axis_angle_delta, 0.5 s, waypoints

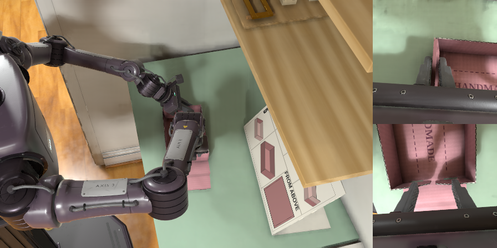R 527 -30 61, 8 25 -97, 96 -27 1, 57. L 606 165 40, 67 -17 -73, -25 -97 0, 13. Base. Camera 260 -675 1215, 21 54 -81, 93 -36 1

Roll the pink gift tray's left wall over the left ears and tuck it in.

right position: -0.3 -0.2 -1.2; rotation: -0.87 0.46 0.16 1.0; gripper: 6.0
left position: 0.2 0.1 -0.8; rotation: 0.32 0.75 0.58 0.7; gripper: 1.2
base: 0.0 0.0 0.0
